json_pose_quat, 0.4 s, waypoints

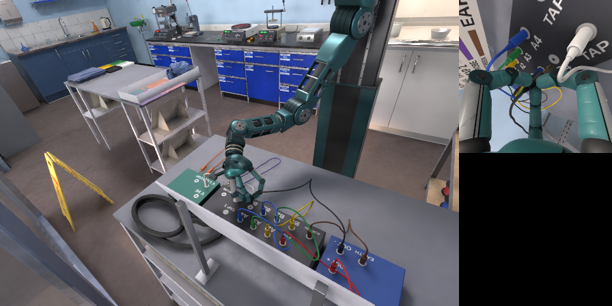R 637 -78 919, 28 60 -75, -95 7 -30, 10, tips 0 -14 137, 9 5 134, -12 7 137. Base. Camera 1043 224 1503, -59 -54 -60, -59 79 -12
{"arm": {"position": [0.637, -0.078, 0.919], "rotation": [0.337, -0.672, 0.649, 0.117], "gripper": 0.010, "thumb": [0.000, -0.014, 0.137], "index": [0.009, 0.005, 0.134], "middle": [-0.012, 0.007, 0.137]}, "base": [0.000, 0.000, 0.000]}

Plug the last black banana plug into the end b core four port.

{"arm": {"position": [0.638, -0.079, 0.911], "rotation": [0.337, -0.672, 0.649, 0.116], "gripper": 0.000, "thumb": [0.000, -0.011, 0.135], "index": [0.009, 0.006, 0.134], "middle": [-0.009, 0.005, 0.135]}}
